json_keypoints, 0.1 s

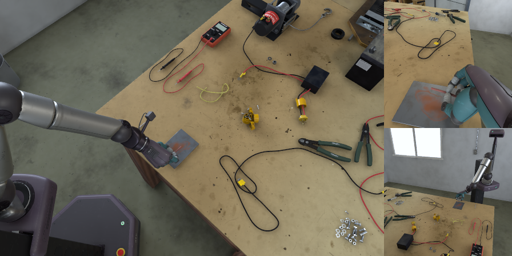R 228 -530 35, 30 -42 -86, -80 -60 1, 0, tips 18 37 106, 19 52 108, 6 44 63, -10 41 57, -21 41 51. Camera -154 -597 1036, 44 -1 -90, -4 -100 -1
{"arm": {"points": [192.2, -480.3, 137.5, 236.5, -524.3, 34.5, 220.4, -536.2, 34.7], "thumb": [18.0, 37.5, 106.1], "index": [19.0, 52.5, 107.7], "middle": [6.4, 44.2, 63.2], "ring": [-10.1, 41.1, 56.8], "little": [-21.5, 41.4, 51.3]}}

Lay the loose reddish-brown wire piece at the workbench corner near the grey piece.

{"arm": {"points": [192.7, -480.4, 138.4, 237.1, -524.3, 35.4, 220.8, -536.4, 35.5], "thumb": [18.2, 41.5, 103.9], "index": [19.7, 48.3, 104.9], "middle": [6.4, 45.2, 62.2], "ring": [-10.1, 43.1, 55.8], "little": [-20.9, 41.4, 51.0]}}
